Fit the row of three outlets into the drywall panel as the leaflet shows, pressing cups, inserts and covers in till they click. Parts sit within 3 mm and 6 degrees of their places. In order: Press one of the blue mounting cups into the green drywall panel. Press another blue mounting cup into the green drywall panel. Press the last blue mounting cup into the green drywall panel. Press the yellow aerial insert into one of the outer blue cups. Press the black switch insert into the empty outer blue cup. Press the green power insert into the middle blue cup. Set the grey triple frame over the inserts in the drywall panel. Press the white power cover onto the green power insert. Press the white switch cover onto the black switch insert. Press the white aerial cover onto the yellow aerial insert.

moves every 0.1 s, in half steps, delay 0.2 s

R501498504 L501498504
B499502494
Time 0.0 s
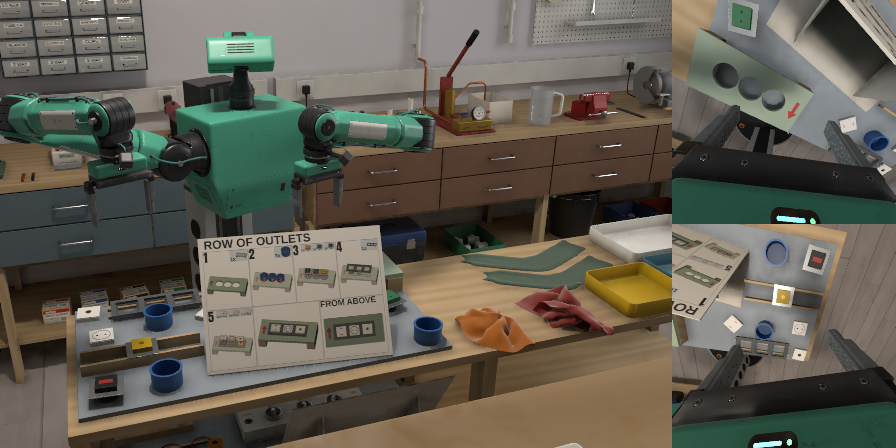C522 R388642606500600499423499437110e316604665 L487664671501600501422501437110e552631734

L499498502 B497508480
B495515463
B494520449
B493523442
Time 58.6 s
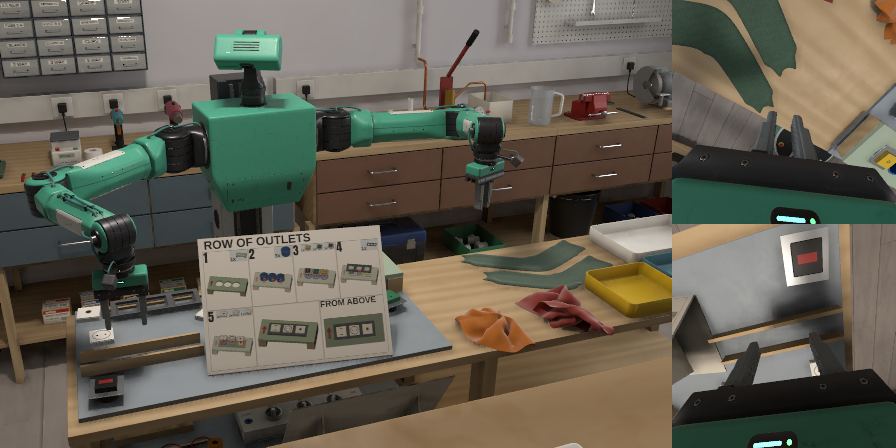C522 R382702588501600501403501474064e331651661 L599682723500600500425500434020e595645815

R492530437
R498530466
R502522486
hold
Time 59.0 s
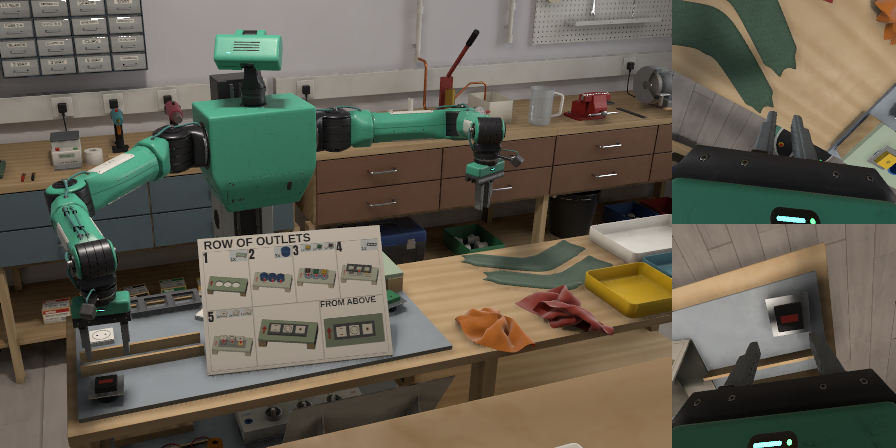C522 R379708571500600501403501475064e343653655 L599682723500600500425500434020e594645815

hold
hold
R499500502
hold
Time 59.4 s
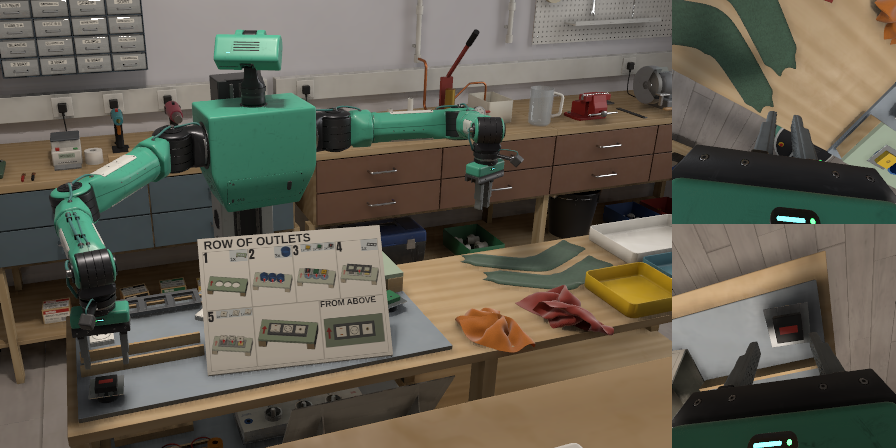C522 R379710569500600500403500475064e343654655 L599682724500600500425500434020e594645815

hold
R501500504
hold
hold
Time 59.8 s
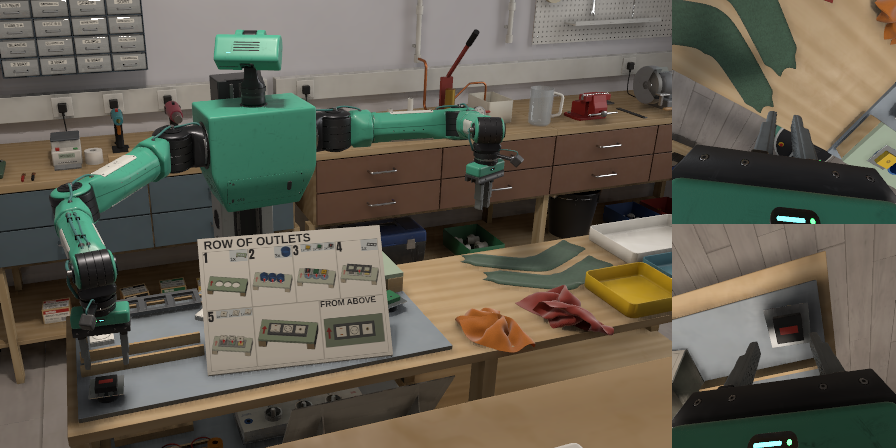C522 R379710570500600500403500475064e343654655 L599682723500600500425500434020e594645815

hold
R498508501
R494518498500502500500e509500497
R490528497
R489532497
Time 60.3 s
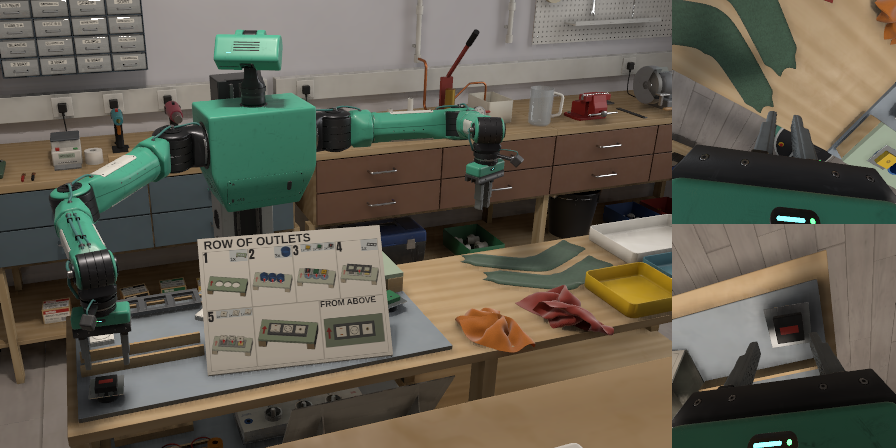C522 R379712570500600500403500475064e343654655 L599682724500600500425500434020e594645815

R492536500
R496530501
R498524501
R499516502
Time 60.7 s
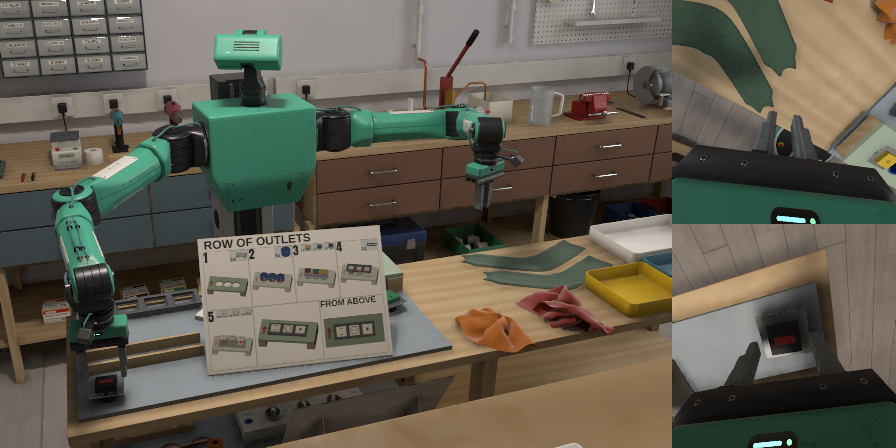C522 R377719569500600500403500476064e344657655 L599682723500600500425500434020e594645815

R499506502
R499500502
hold
hold
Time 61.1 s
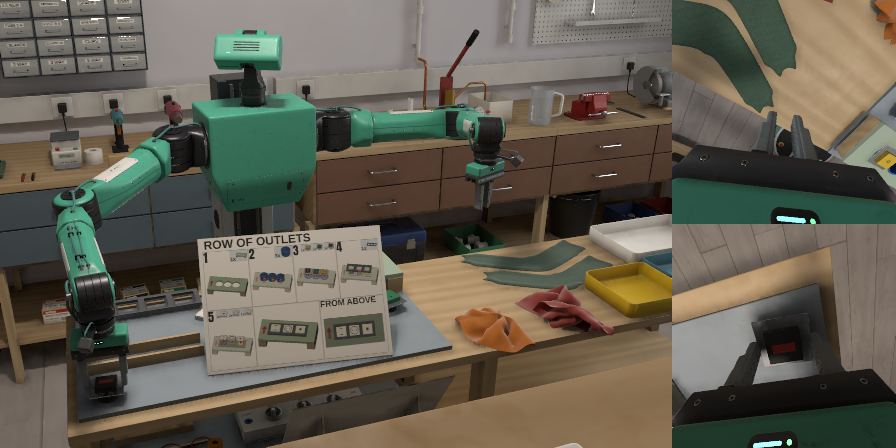C522 R377722569500600500403500476064e344658655 L599682723500600500425500434020e594645815

hold
hold
R499496502
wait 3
R499498502501502498468
hold
R499498504500500500500
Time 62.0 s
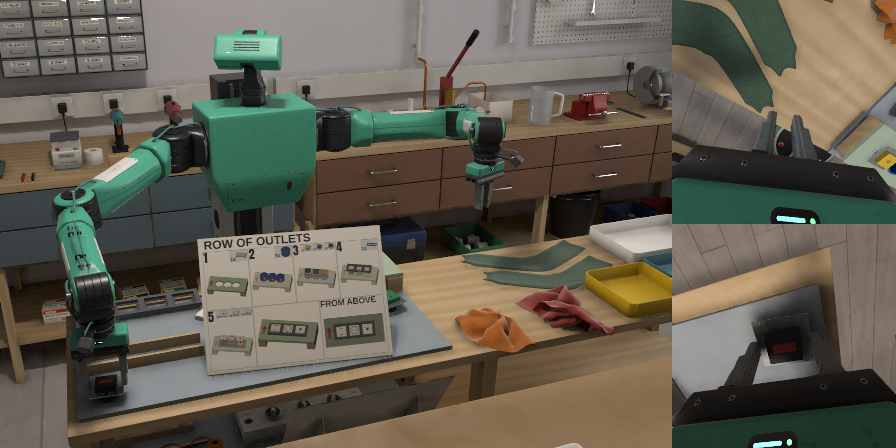C522 R377722569500600500403500476064e345658655 L599682723500600500425500434020e594645815

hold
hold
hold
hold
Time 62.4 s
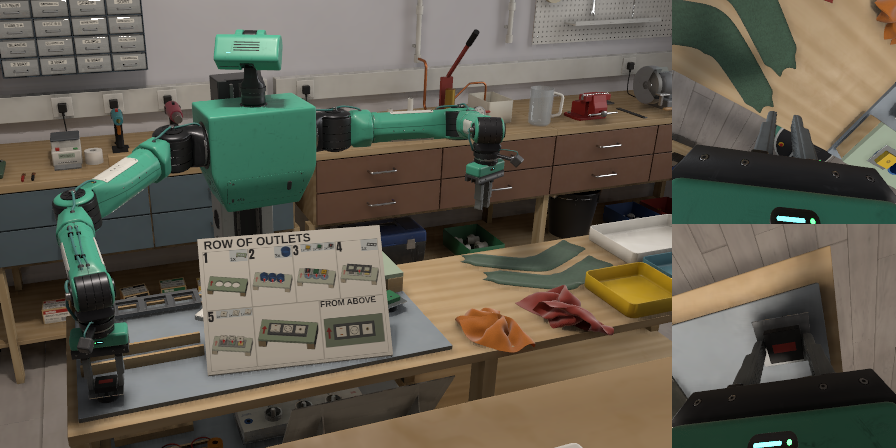C522 R377722569500600500403500476043e344658655 L599682723500600500425500434020e594645815

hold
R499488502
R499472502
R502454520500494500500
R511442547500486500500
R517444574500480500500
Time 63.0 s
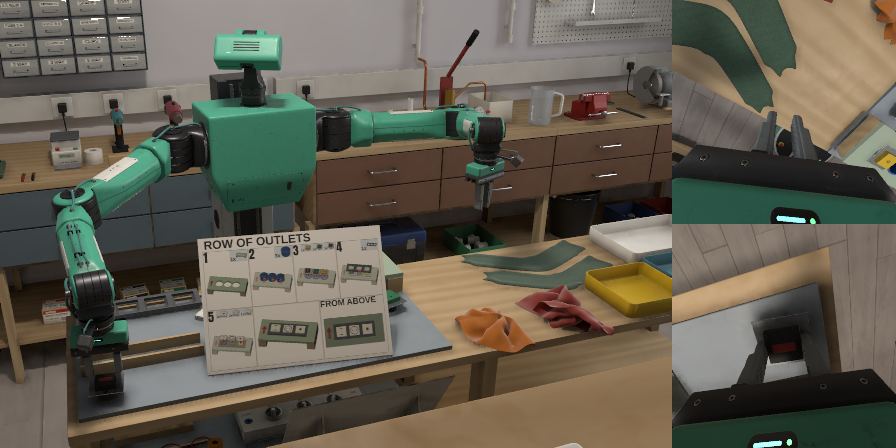C522 R378718569500600500403500476043e342656656 L599682723500600500425500434020e594645815

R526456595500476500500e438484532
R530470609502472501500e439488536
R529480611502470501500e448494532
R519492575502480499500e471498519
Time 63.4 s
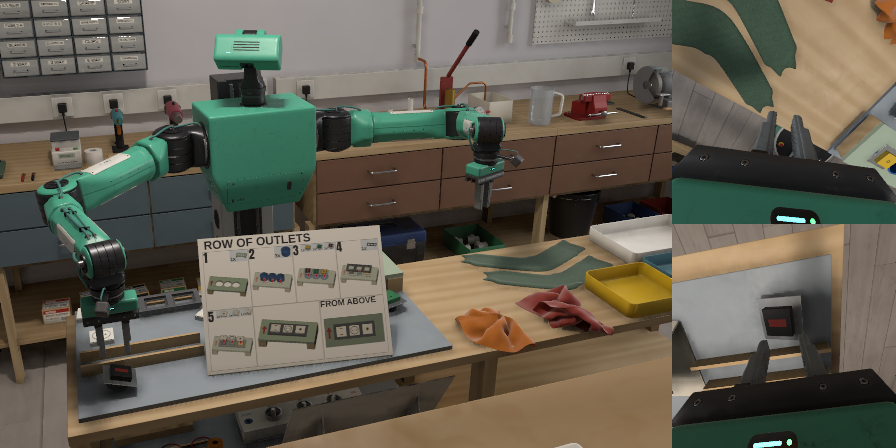C522 R383708586500600499408499461032e328653663 L599682724500600500425500434020e594645815

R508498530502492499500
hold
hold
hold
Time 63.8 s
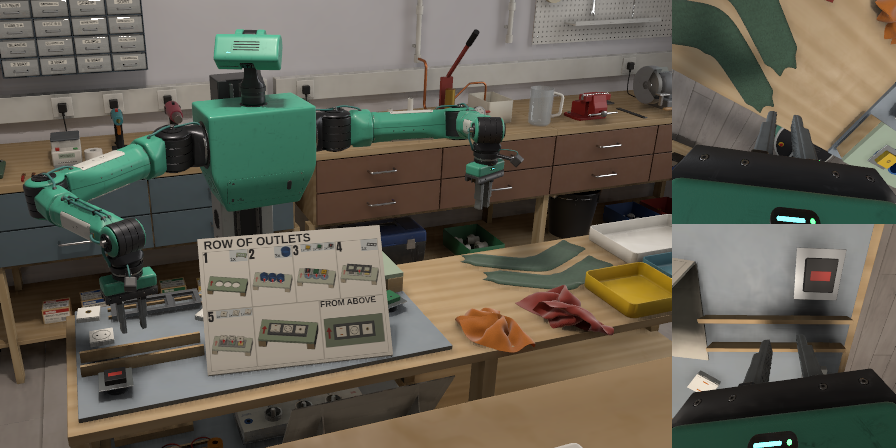C522 R386706598500600500413500450032e324652666 L599682724500600500425500434020e595645815

R498498499500500500532
R496496486500502500500
R493496467500506500500
R489498440501516498500
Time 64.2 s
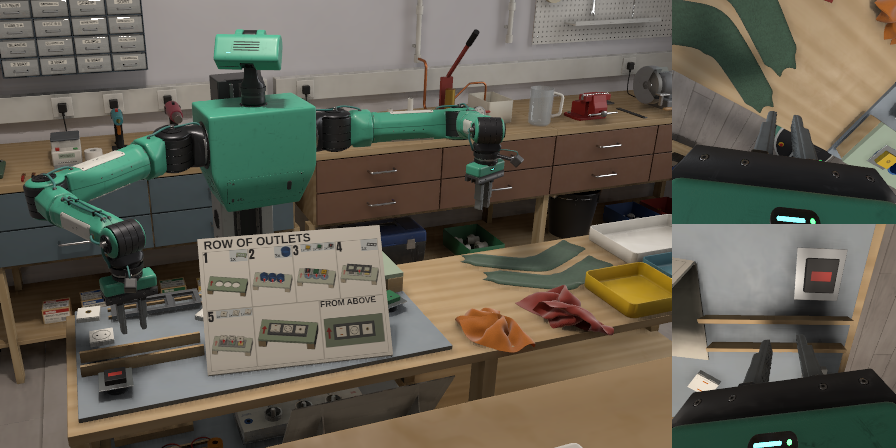C522 R386706597500600500413500450042e325652665 L599682724500600500425500434020e595645815

R484502422501524498500
R485510425499524498500
R488518436498520499500
R491524462498512499500
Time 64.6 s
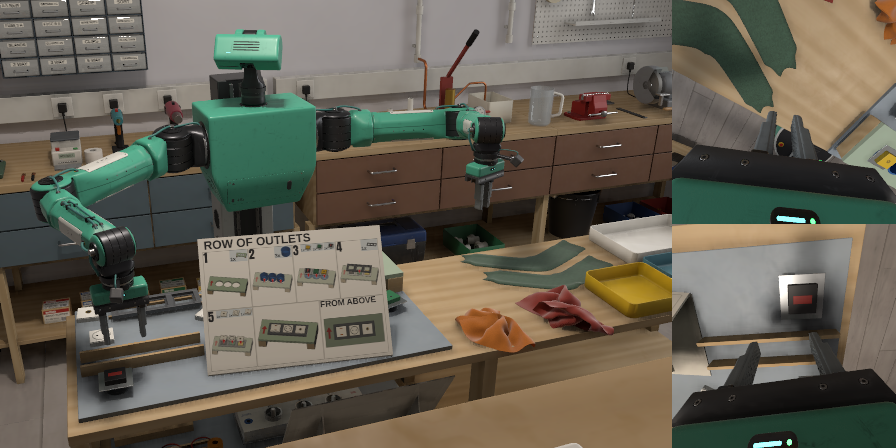C522 R383707584501600501408501462064e333653660 L599682723500600500425500434020e595645815

R494522484498506499500
R497512497
hold
hold
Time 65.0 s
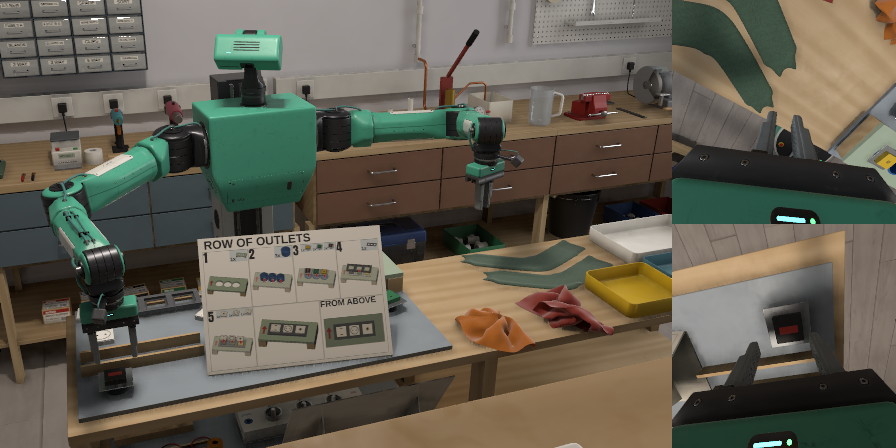C522 R382711576502600501405502469064e337655658 L599682723500600500425500434020e594645815

hold
hold
R496514499499500502500
R492530498
R492538498501500502500
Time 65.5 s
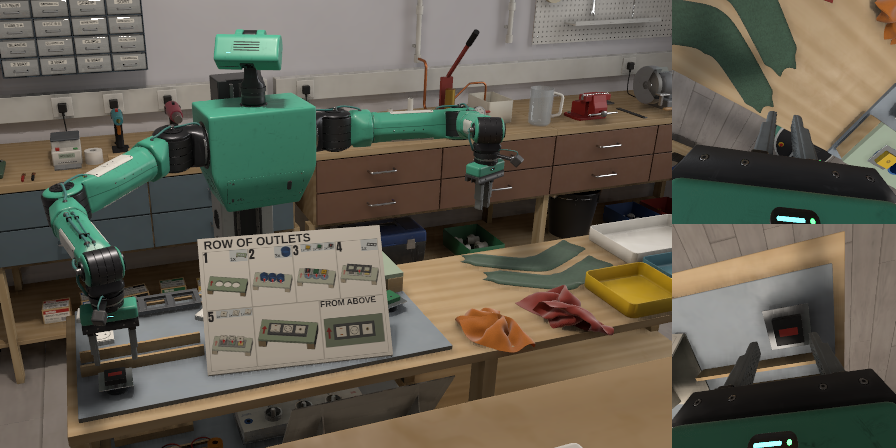C522 R382712576501600500405501469064e338656658 L599682723500600500425500434020e594645815

R492538498e512506495
R496530499e509508498
R498518501e507506498
R499510502e507504498
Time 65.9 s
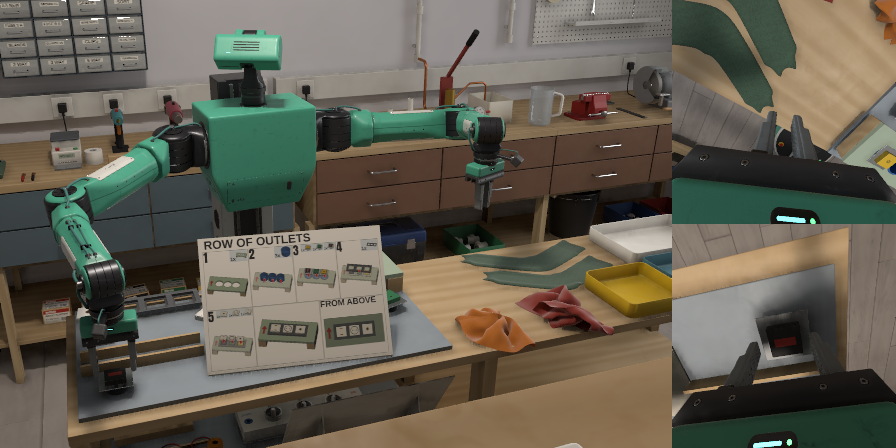C522 R380720575500600501405500469064e339658657 L599682723500600500425500434020e595645815

R499502502e507506498
Re507506498
hold
R499496502498500499468
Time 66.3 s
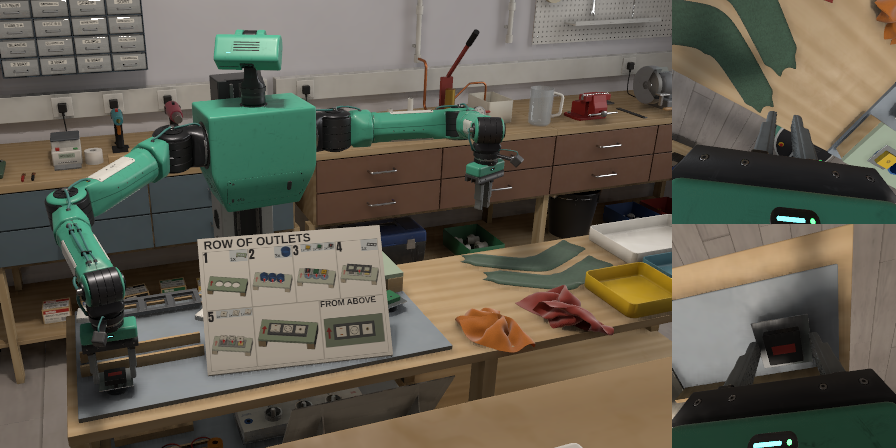C522 R380722575500600501405500469064e339659657 L599682723500600500425500434020e594645815

hold
R499498502500500500500
hold
R499496502
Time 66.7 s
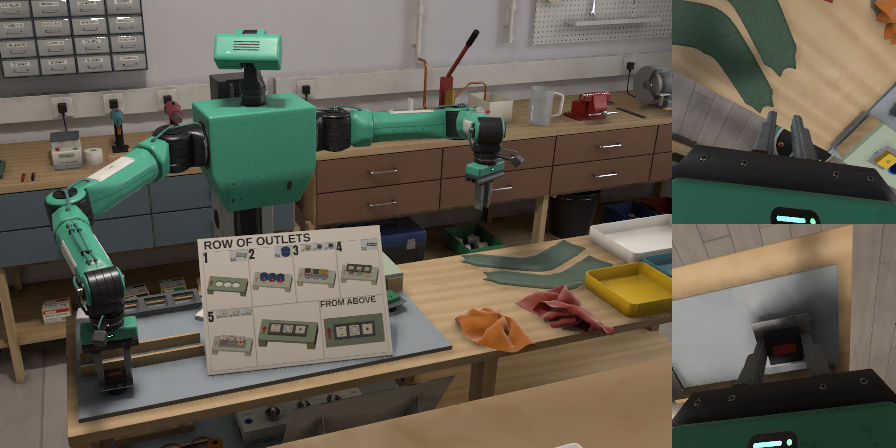C522 R380722575500600500405500469043e339659658 L599682723500600500425500434020e594645815

R499480504
R499460510500498500500
R506444535500490500500
R514440565500482500500
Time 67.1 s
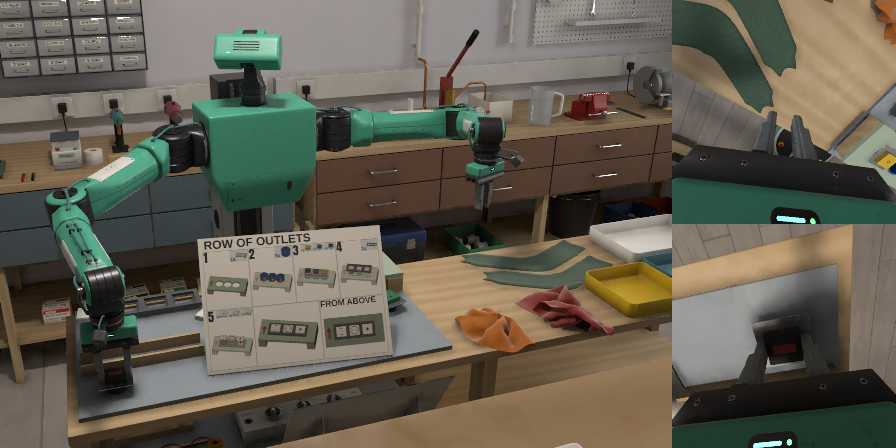C522 R380720576500600500405500469043e338657658 L599682723500600500425500434020e594645815

R520448592500476500500
R526462608500472500500e444482533
R528476615502470501500
R529484619502468501500
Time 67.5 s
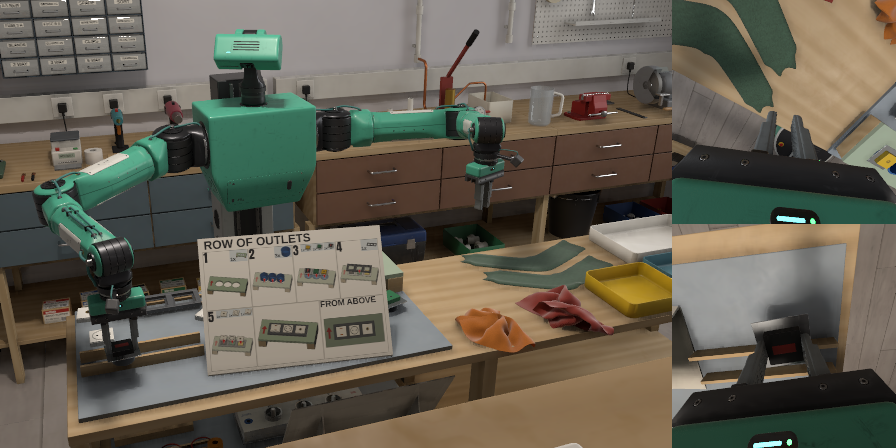C522 R384709590499600499410499456043e326653664 L599682724500600500425500434020e595645815

R529488619502466499500
R531488618502464499500
R536486617502464501500
R543486613502462501500
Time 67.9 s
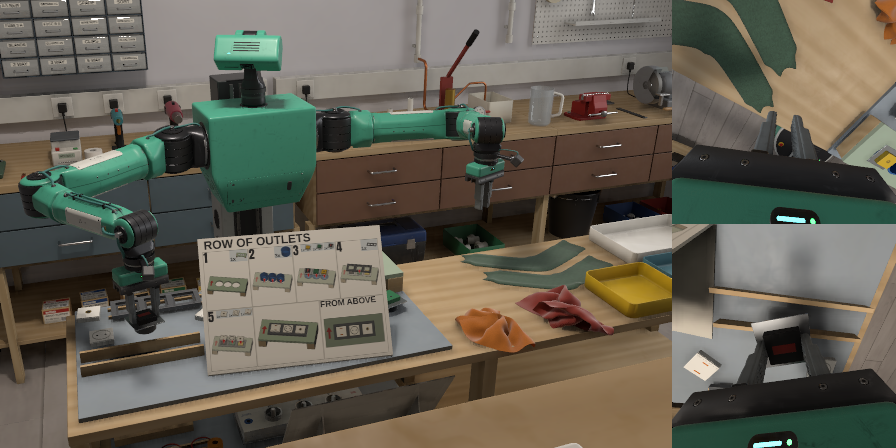C522 R391705615500600499424499435043e317652671 L599682723500600500425500434020e595646815

R553486608502462501500e504494495
R563486603502462501500e520494481
R576486594501462498500e539500468
R585488584502460499500e558504455
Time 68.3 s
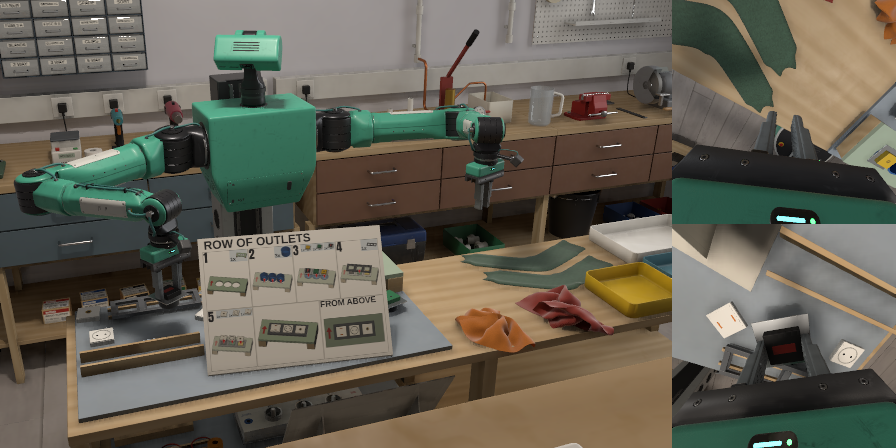C522 R402702639499600499444499417043e317651671 L599682724500600500425500434020e595645815

R595486574502460501500e580502443
R601486566500462500500
R604486558500464500500
R605486553500464500500
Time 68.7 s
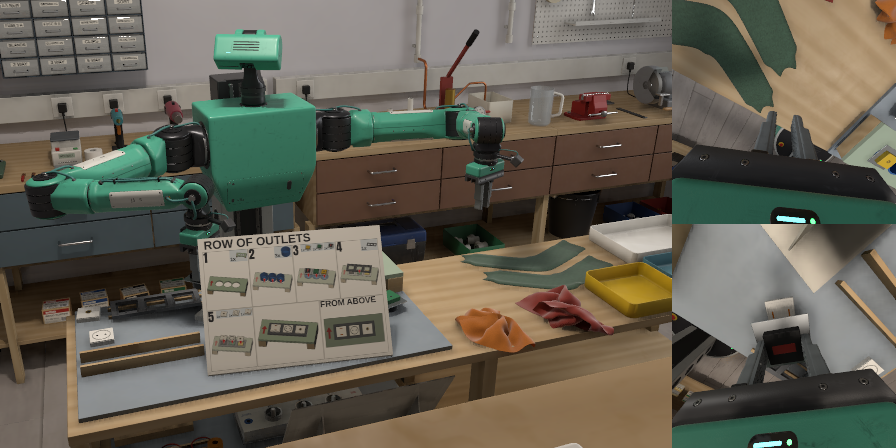C522 R421699656499600500471499404043e333652660 L599682723500600500425500434020e595646815

R606486551500464500500
R606486551501464498500e622494464
R608486551501466498500
R606486551501468498500
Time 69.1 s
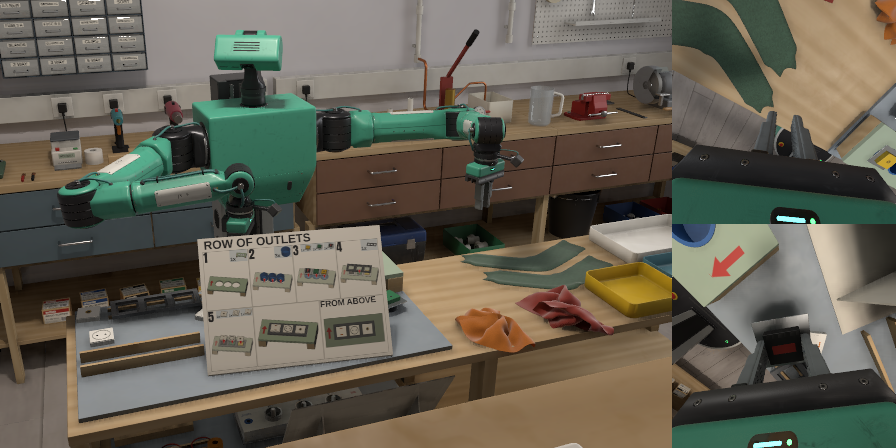C522 R445697667499600500498500400043e359651650 L599682723500600500425500434020e595645815

R604492550500470500500
R601498547500472500500
R588508541501476498500
R567518533501482498500e579508509
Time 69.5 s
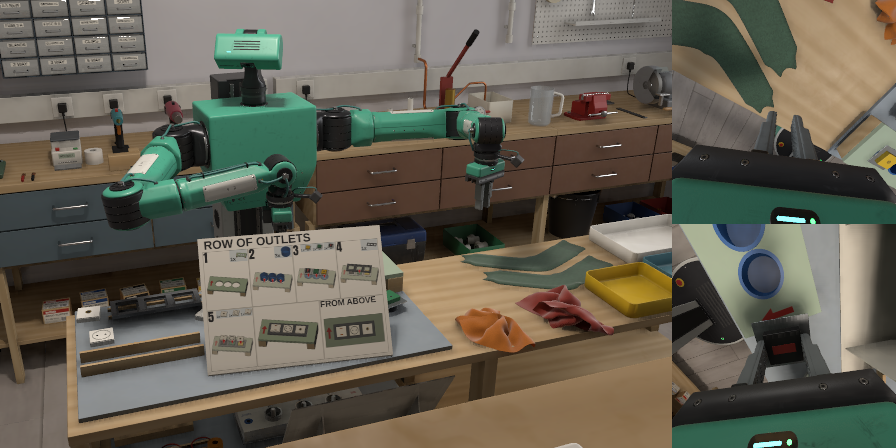C522 R469695677499600500522500402043e387651647 L599682724500600500425500434020e594645815

R540524520499490498500e546508506
R516524509499496498500 Le502506494
R501514502
hold
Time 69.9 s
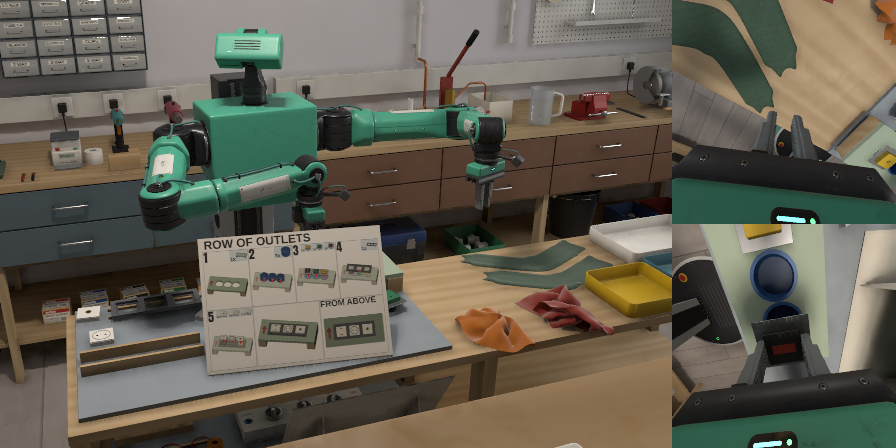C522 R482700683499600499533500406043e398652648 L599683724500600500425500434020e595646815

R498502501
hold
hold
hold
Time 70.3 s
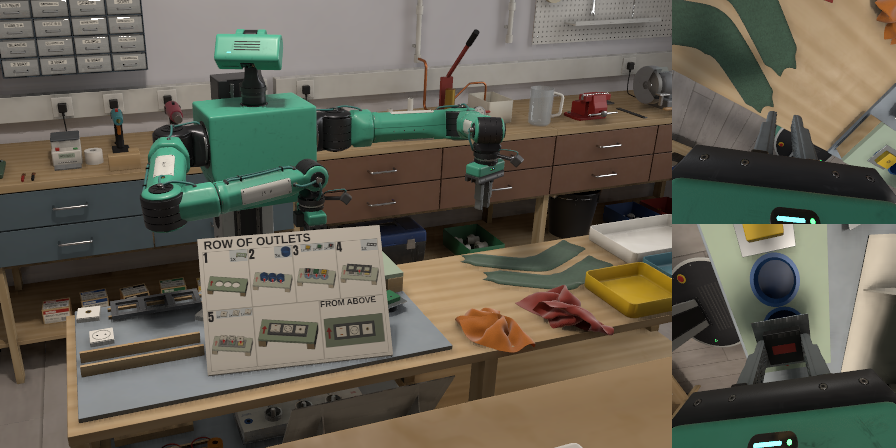C522 R483701683500600500533500406043e398652648 L599682724500600500425500434020e595645815

R496498501
hold
R496498499
hold
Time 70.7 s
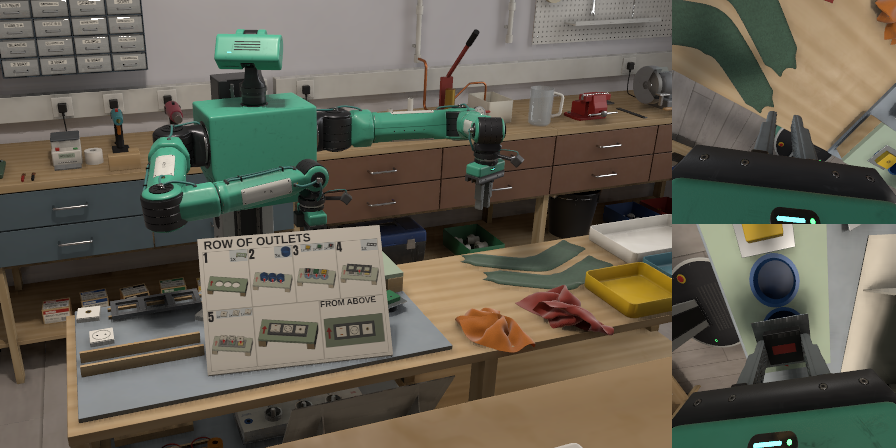C522 R482701683500600500533500406043e398652648 L599682724500600500425500434020e595645815

hold
hold
R499502504502498499500
R501508504
R499526502
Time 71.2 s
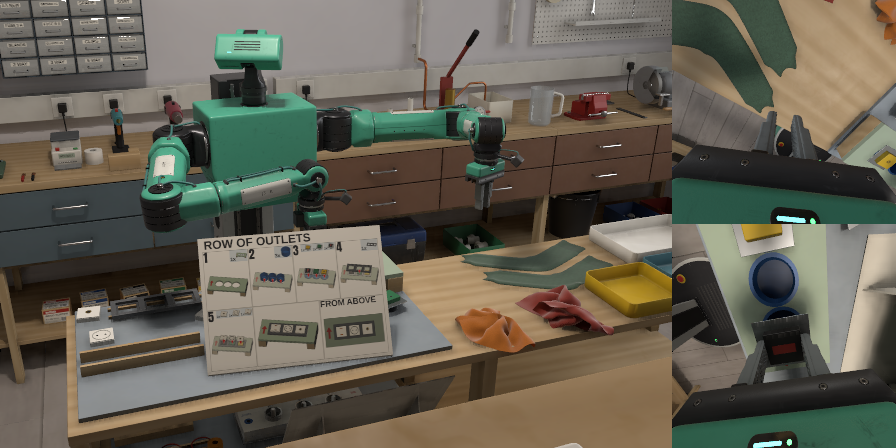C522 R483701683500600500534500406043e398653648 L599682724500600500425500434020e595645815

R498544501501500498500
R498542501
R498530501
R498520501
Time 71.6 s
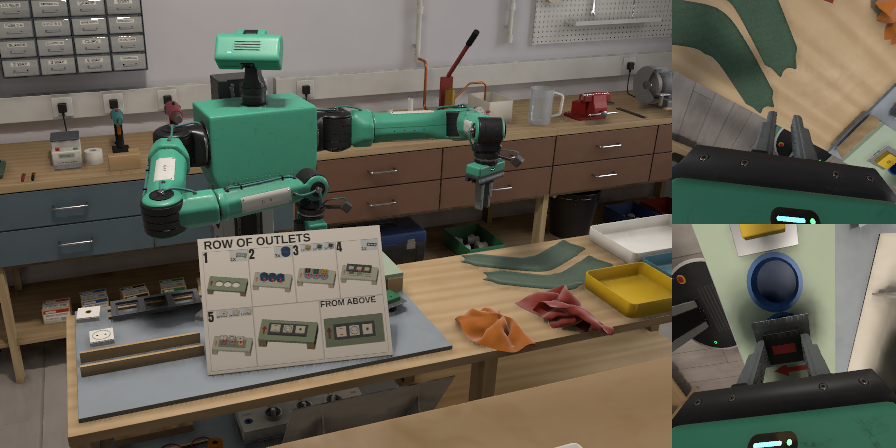C522 R483709683501600501534501406043e397657649 L599682724500600500425500434020e595645815

R498516501
R498514501
R498512501
R499506504
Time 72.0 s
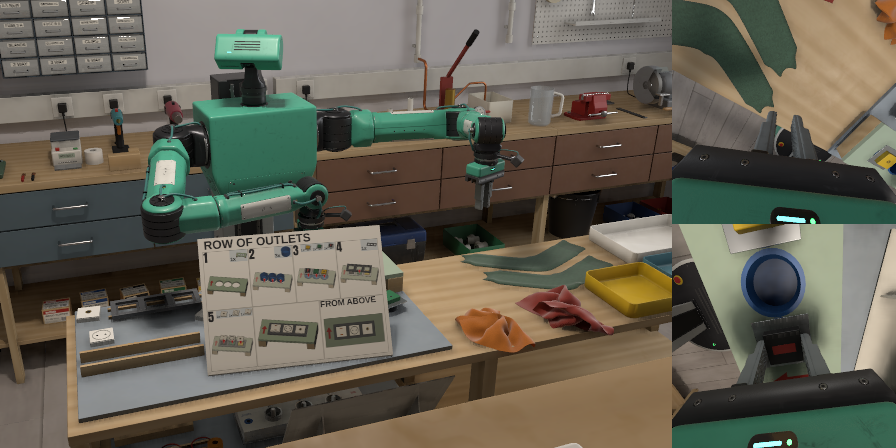C522 R483713683501600501534501406043e397660649 L599682724500600500425500434020e595645815

R499502504
R499500504
hold
hold
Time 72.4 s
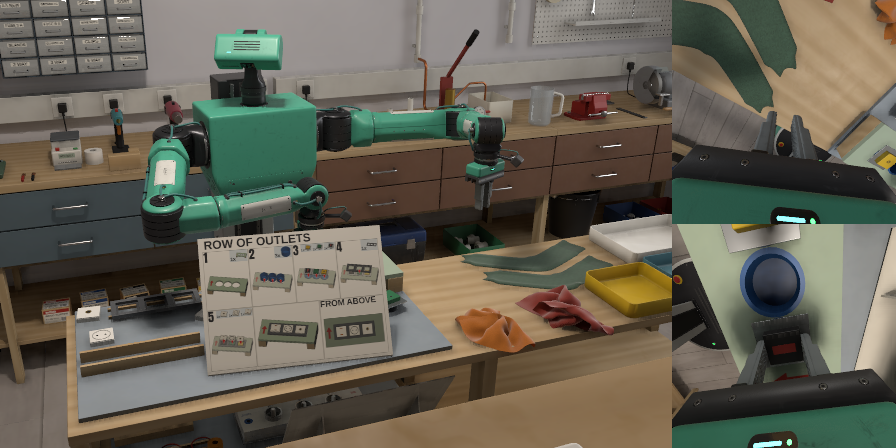C522 R483713683500600501534501406043e397660649 L599682723500600500425500434020e595645815

R498498501500500500500
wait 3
R498498501500500500521 L483502488500500500540
R498496501 L466508473500500500540
R498482501 L445514454500502500540
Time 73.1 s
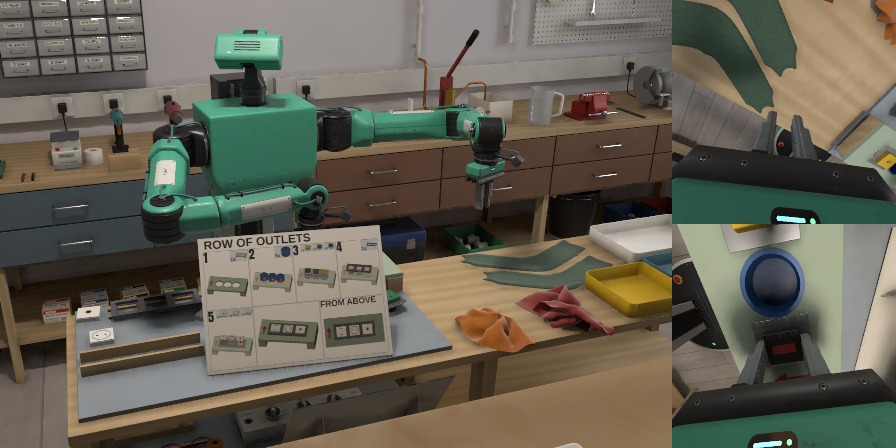C522 R483713683500600501534501406049e397660649 L598682723500600500425500434020e595645814

R494466500 L428520441500502500523
R475448494 L415522428500504500500
R452436486 L410524425
R426440474 L407526422500504500500e497506405
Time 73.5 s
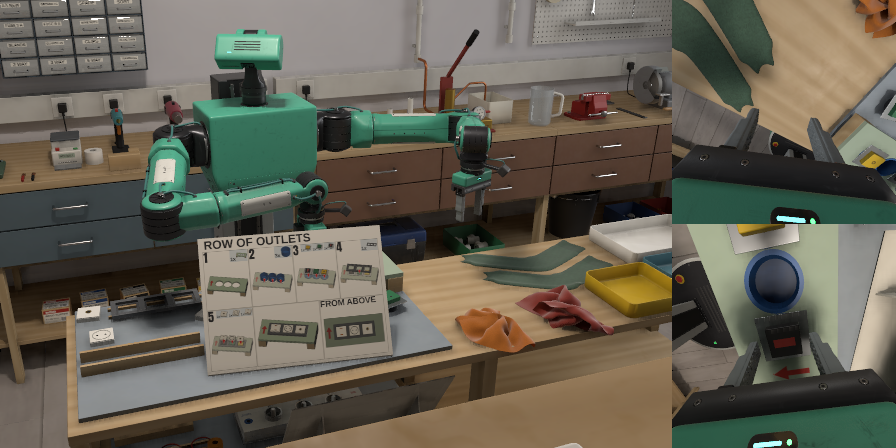C522 R481706683500600501534501406064e395656648 L584687710500600500424500435064e596647801

R405452467 L407526422500504500500e492502402
R398462465 L407524422498504499500e485508397
R394470464 L408526424498504499500
R394474464 L410528425500504500500
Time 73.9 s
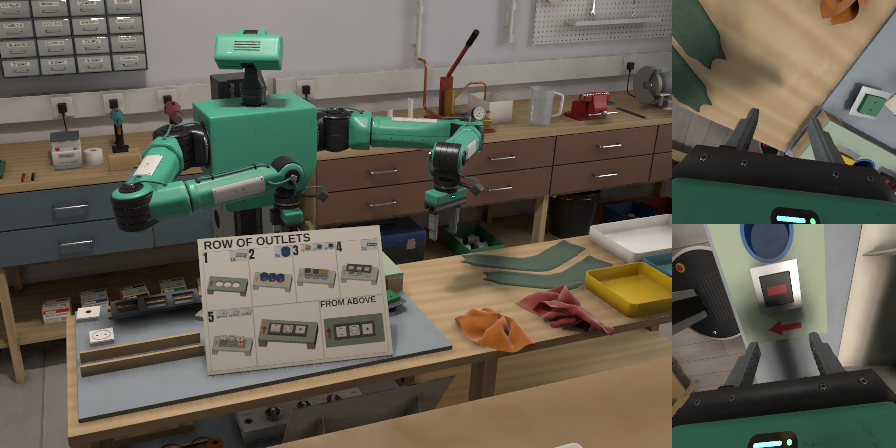C522 R463695676501600501534500406064e376651647 L564693693500600501422500437064e594648781

R394476464499500502500e382484523 L410528423500504500500
R392478463 L412532425
R392478463 L414536430498504501500
R394478464499500502500 L430542441
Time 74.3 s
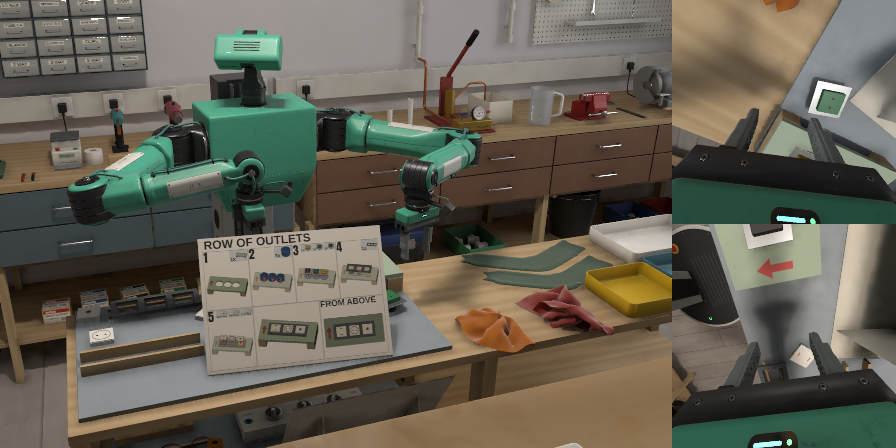C522 R440690668501600500534500406064e350648652 L545700676500600501421501439064e587651759

R396476464 L447544455
R398478465 L470538474500500500500
R402478466 L486528490
R416480473 L496516499
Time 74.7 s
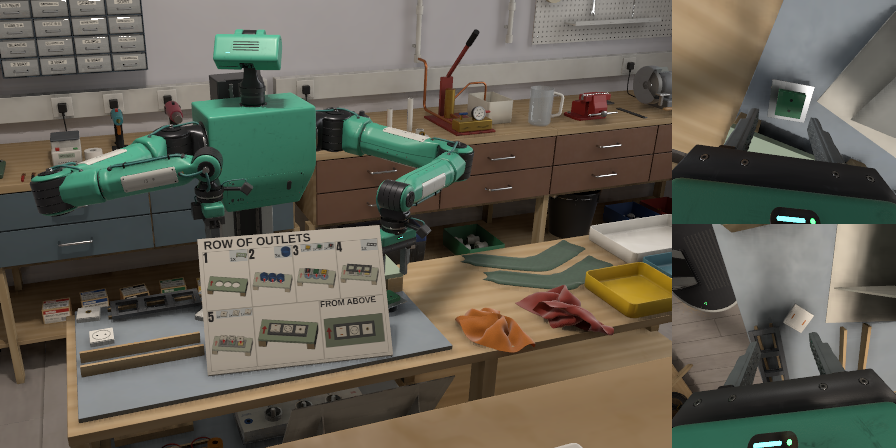C522 R416685660501600500534500406064e326647664 L533709666500600501420500440064e580656746

R434484478
R453488484
R470492489
R485494495
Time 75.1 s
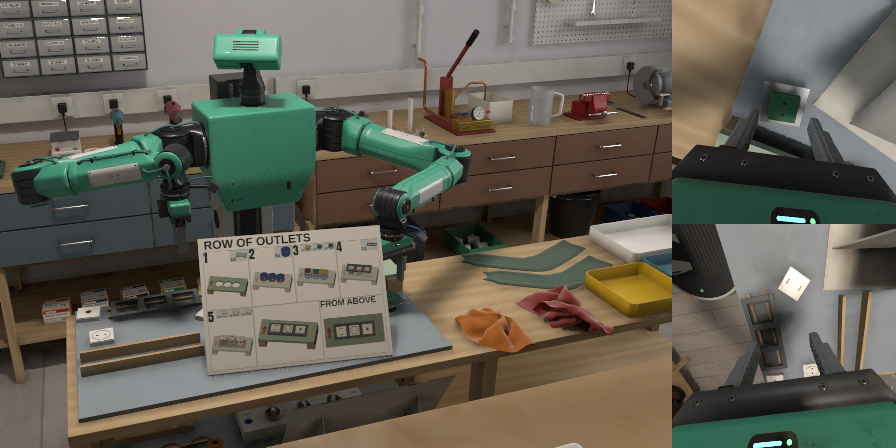C522 R401682655501600500534500406064e313646674 L532711665500600501420500440064e580657746

hold
hold
hold
hold
hold
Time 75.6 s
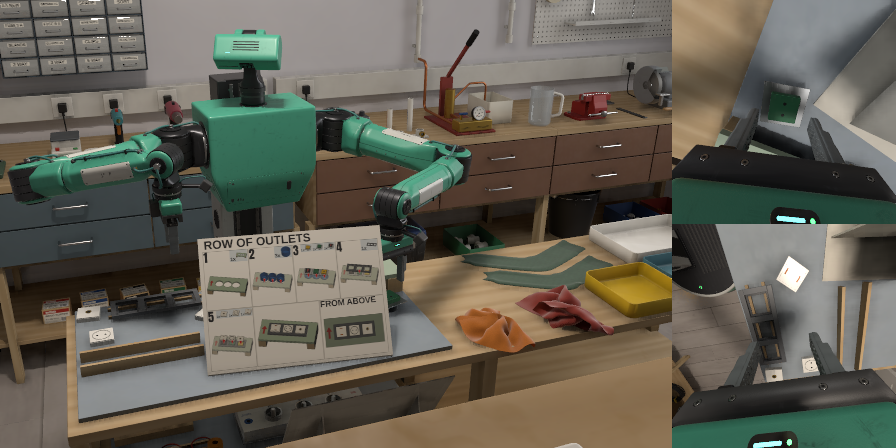C522 R399682654500600500534500406064e312646676 L532711665500600501420500440064e580657746

R505498506e506494495 L503498505
hold
hold
hold
hold
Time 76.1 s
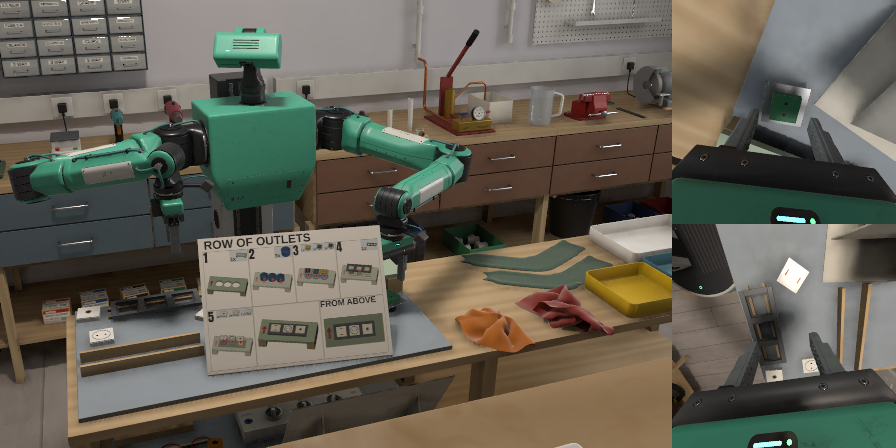C522 R399682654500600500534500406064e312646676 L532711666500600501420500440064e580656746

L499514502500502500500
R501498502 L498530501498502499500
L499540502
L499540502
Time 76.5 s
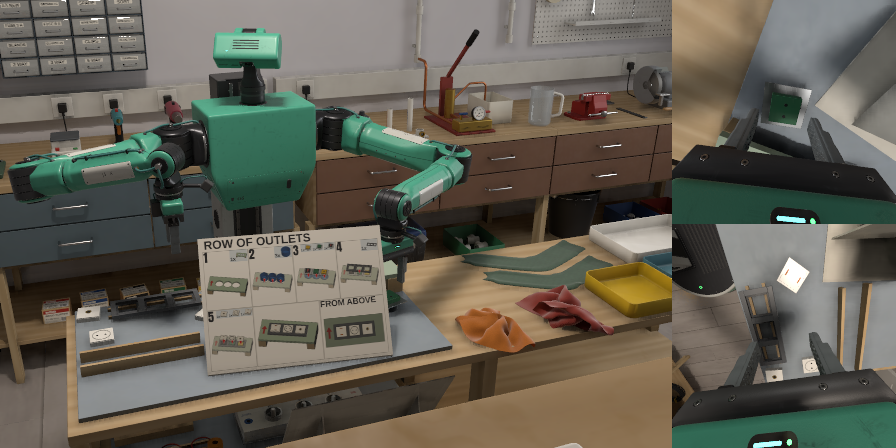C522 R399682654500600500534500406064e312646676 L532715665500600500419500441064e580658746

L499530502
L499520502
hold
L501502502
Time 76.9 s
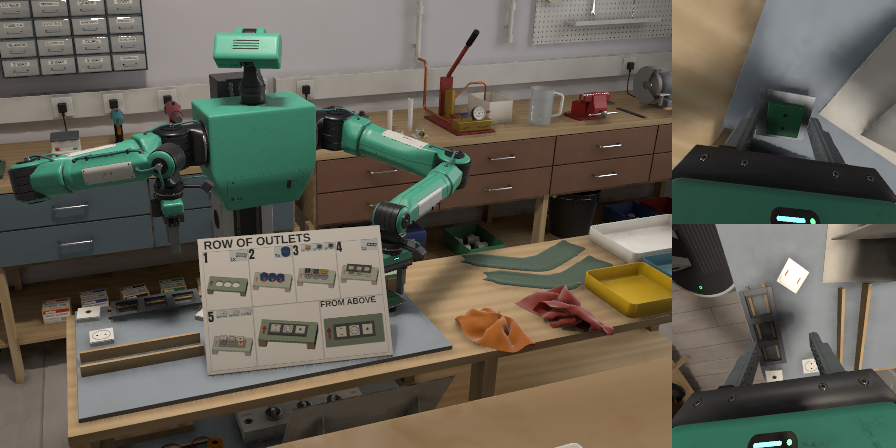C522 R400682654500600500534500406064e312646675 L532722665500600500419500441064e579661746

hold
hold
L499498502500500500468
hold
hold
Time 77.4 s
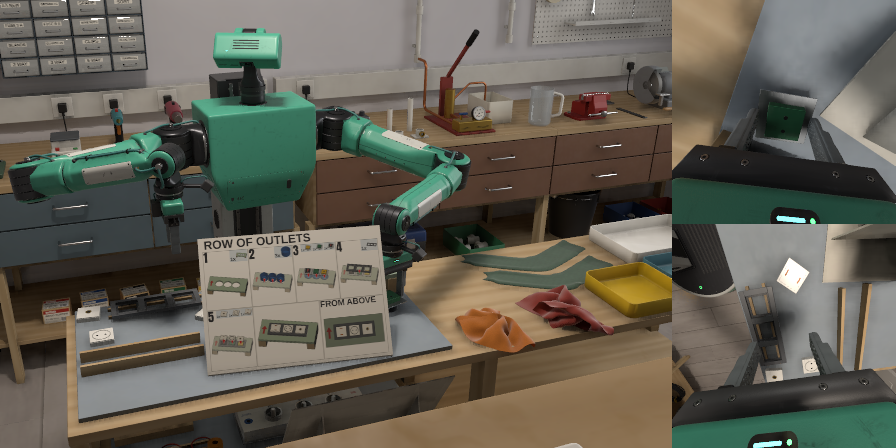C522 R400682654500600500534500406064e312646675 L532722665500600500419500441060e579662746

hold
L501496502
L501482502
L499462504
L488438511
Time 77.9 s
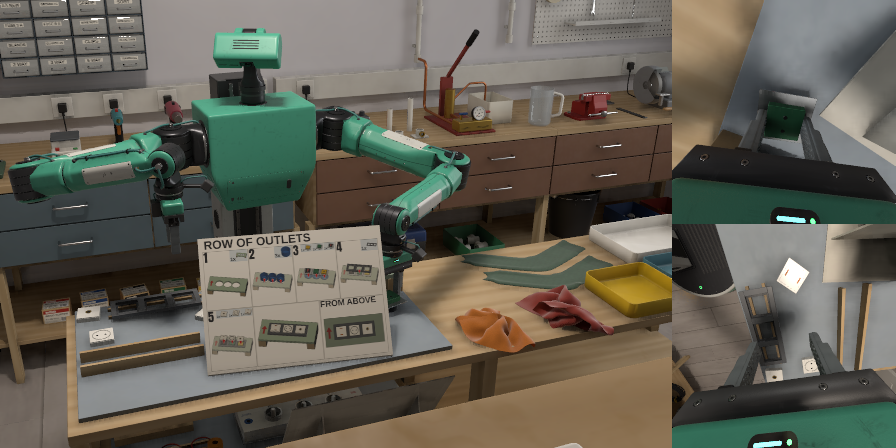C522 R400682654500600500534500406064e312646675 L532722665500600500419500441043e579661746

L477422520500498500500
L464424529500480500500
L455440539502462501500
L453456538501450502500
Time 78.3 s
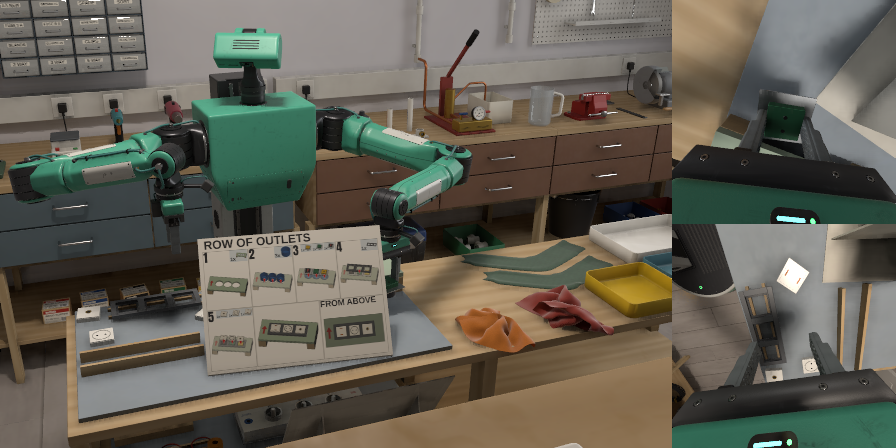C522 R400682654500600500534500406064e312646675 L529708668500600500421500439043e580655746

L455468537499444502500
L458476535500442500500
L458480535502442501500
L458482535502442501500
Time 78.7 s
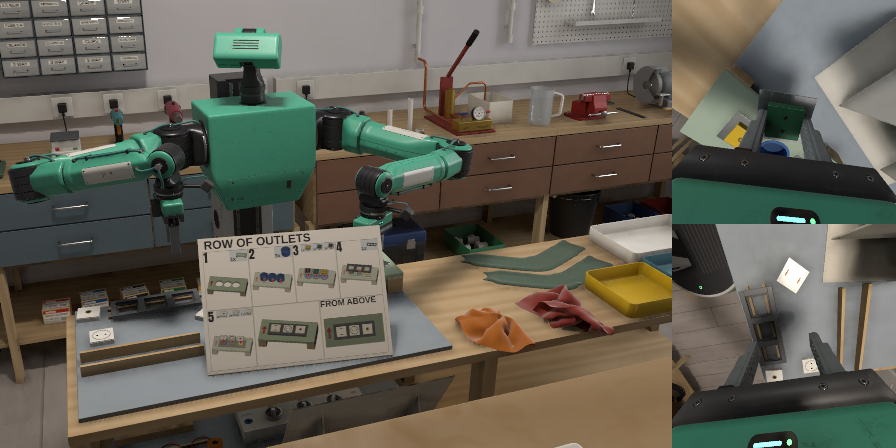C522 R399682654500600500534500406064e312646675 L519700676500600499450499414043e580653746

L457486537500442500500e495490490
Re504500499 L455488539499440502500
L455492539501442502500
L453500538501444502500
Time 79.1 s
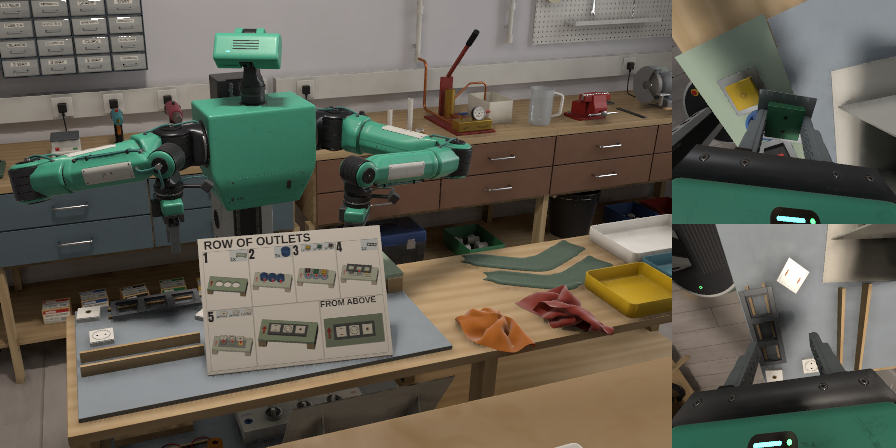C522 R399682654500600500534500406064e312646675 L509697683501600500491500400043e579651744

L455514537500450500500
L472520525500468500500
L488520511500486500500
L498514506500494500500
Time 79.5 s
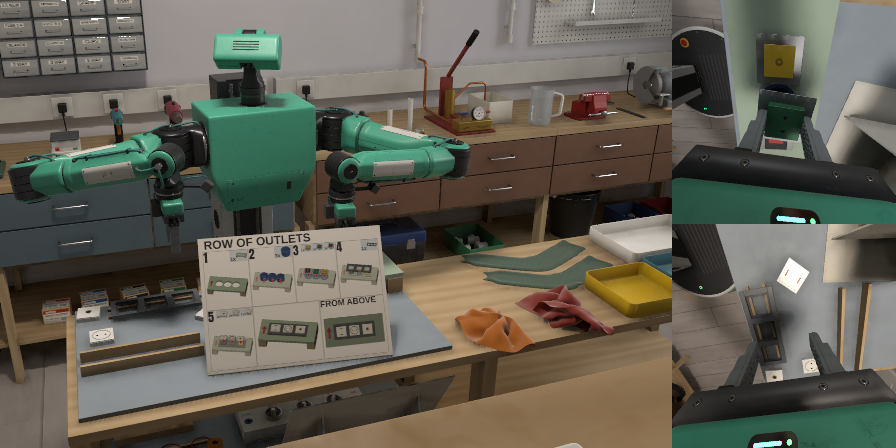C522 R399682654500600500534500406064e312645675 L500698691500600500529500404043e577653741

hold
hold
hold
L502500501
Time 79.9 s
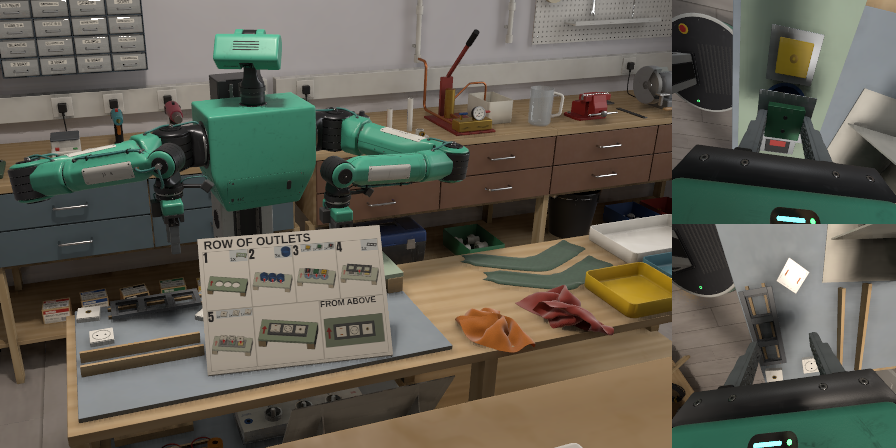C522 R399682654500600500534500406064e312645675 L499700691500600500534500406043e577654741

L502508501
L502528501
L501546502
L501544502499498502500
L501530502
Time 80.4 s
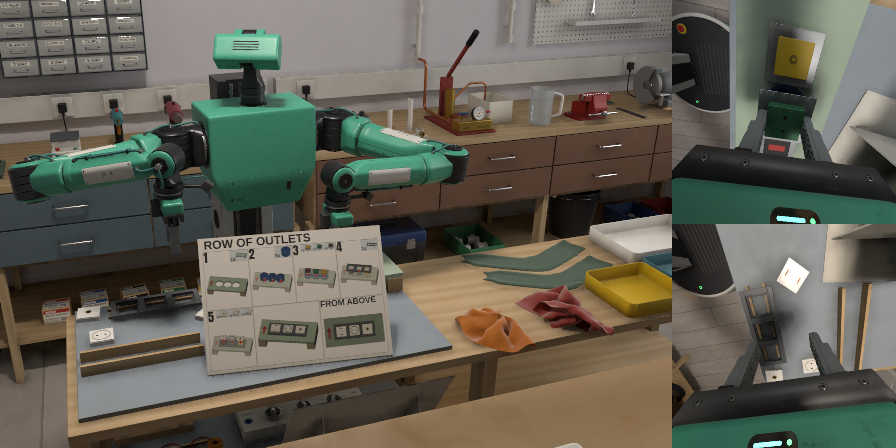C522 R399682654500600500534500406064e312645675 L499706691500600500533500406043e577657742

L501520502
L499518502
L499516502
L501512502
